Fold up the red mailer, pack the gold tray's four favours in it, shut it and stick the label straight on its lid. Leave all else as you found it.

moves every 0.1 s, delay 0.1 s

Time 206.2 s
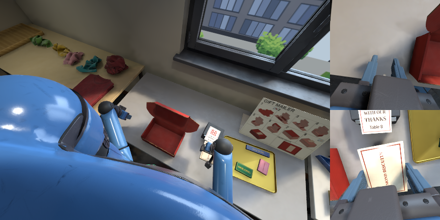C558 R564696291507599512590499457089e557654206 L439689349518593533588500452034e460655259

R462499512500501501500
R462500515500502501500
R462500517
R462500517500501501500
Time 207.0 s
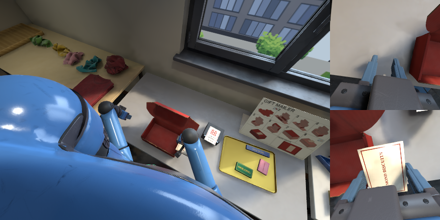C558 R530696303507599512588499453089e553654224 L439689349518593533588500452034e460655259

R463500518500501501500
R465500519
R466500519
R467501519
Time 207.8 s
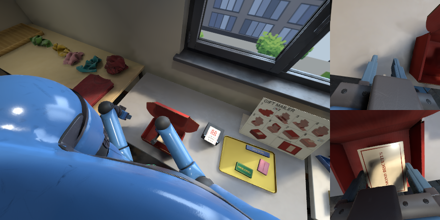C558 R502698319507599512588500452089e539648244 L439689349518593533588500452034e460655259

hold
hold
hold
R507503497
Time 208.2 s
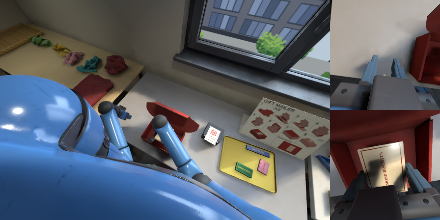C558 R500698320507599512588500452089e538648245 L439689349518593533588500452034e460655259

R513507495
R514511495
R513513495
R510515496500500499500
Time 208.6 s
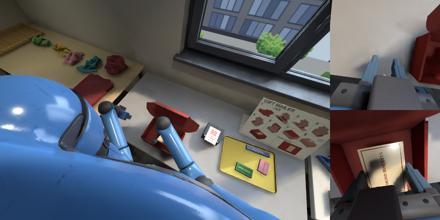C558 R505702318506599512588500452089e542650242 L439689349518593533588500452034e460655259

R507517497
R505519498
R505521499
R504522499
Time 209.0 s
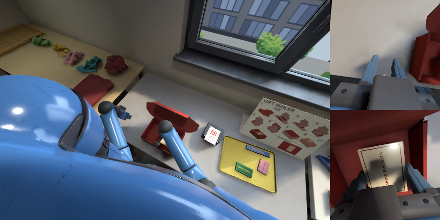C558 R508709317507599512588499452089e542650241 L439689349518593533588500452034e460655259

R502521498
R501520499
R501519500
R500517501
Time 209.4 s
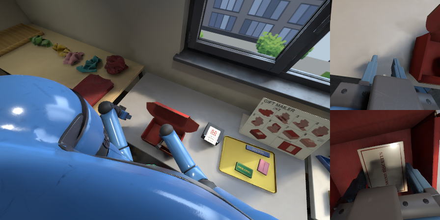C558 R509719317507599512588499452089e543650240 L439689349518593533588500452034e460655259

R500514500
R500508500
hold
hold
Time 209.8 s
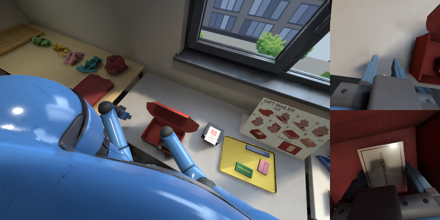C558 R509725317507599512588500452089e542650241 L439689349518593533588500452034e460655259

R500500499500500500514
hold
hold
R500500500
hold
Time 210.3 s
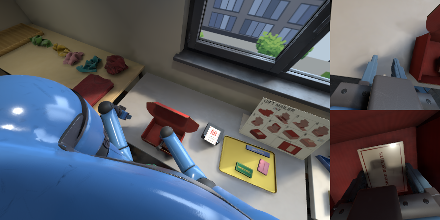C558 R509725317507599512588500452094e542650241 L439689349518593533588500452034e460655259

hold
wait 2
R500487500
R499475499
R500470500
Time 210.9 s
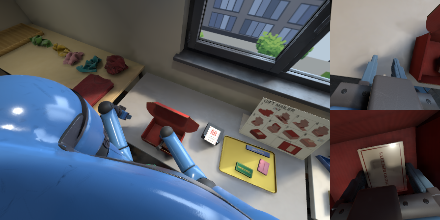C558 R509723317507599512588500452094e543650241 L439689349518593533588500452034e460655259

R501468499
R502464497
R504463493
R507471491
